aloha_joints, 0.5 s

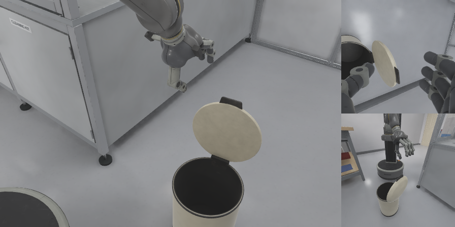R joints -21 38 -7 95 41 31 -77, 721 274 729, 36 39 -85, 59 60 53, 90, tips 0 -57 176, 30 56 178, 0 55 178, -30 56 178. Torso joints 536. Camera 564 -454 1203, 10 75 -65, 99 -13 -1
[-0.374, 0.669, -0.120, 1.652, 0.718, 0.543, -1.349, 0.59, 0.000, -0.057, 0.176, 0.030, 0.056, 0.178, 0.000, 0.055, 0.178, -0.030, 0.056, 0.178, 0.536]

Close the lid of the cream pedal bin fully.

[-0.662, 0.777, -0.321, 1.629, 0.675, 0.178, -1.159, 0.59, 0.000, -0.057, 0.176, 0.030, 0.056, 0.178, 0.000, 0.056, 0.178, -0.030, 0.056, 0.178, 0.536]
